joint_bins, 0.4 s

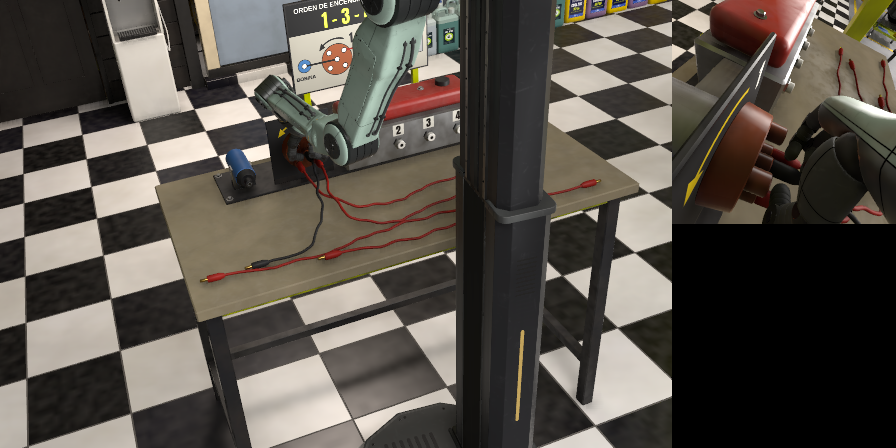R joints 70 23 74 -29 -97 110, 180 -563 99, 17 -18 -97, -99 -1 -17, 18, tips 21 29 129, 23 81 130, 8 52 83, -13 49 74. Torso joints 845. Base. Camera 458 1224 1074, -15 -82 -55, -97 24 -9

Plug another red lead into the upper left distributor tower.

128 126 137 128 122 124 34 128 131 127 128 128 128 128 128 131 128 128 131 128 128 128 128
